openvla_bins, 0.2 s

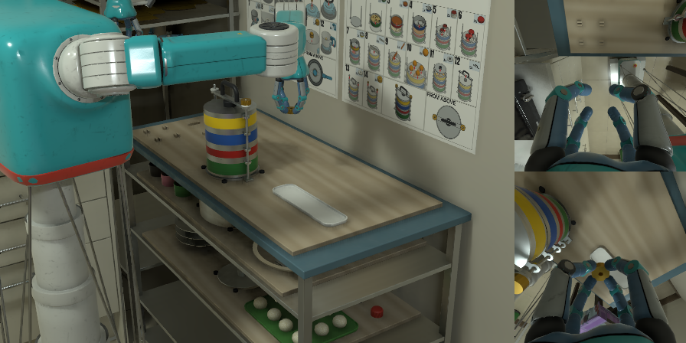R 81 -153 1741, 2 92 39, 58 31 -76, 21, tips 0 -17 123, 18 0 123, 0 17 123, -17 0 122. L -359 -337 1960, 2 92 40, 97 7 -22, 38, tips 0 26 123, 26 0 123, 0 -26 123, -25 0 123. Base. Camera 750, -2 -92 -39

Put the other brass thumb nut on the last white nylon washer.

111 95 129 127 80 107 13 128 128 128 128 128 128 128 128 128 128 128 128 128 128 128 128 128 128 77 128 128 128 128 128 128 128 128 128 128 128 128 128 128 128
